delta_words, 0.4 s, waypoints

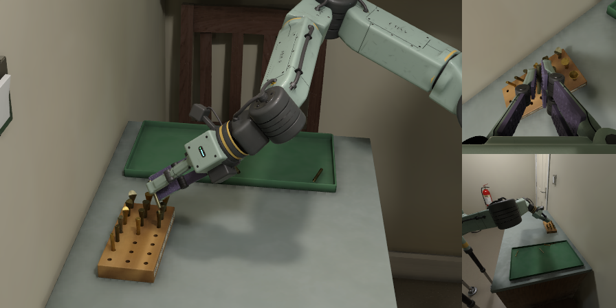R -96 684 1114, -77 63 13, 47 42 77, 6. Base. Camera 790, 2 49 87, 100 -4 0

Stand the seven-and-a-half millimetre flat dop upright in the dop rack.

R left 20 up 1 near 48 tipaway 18 ccw 9 tipleft 14 close 6 B500500500
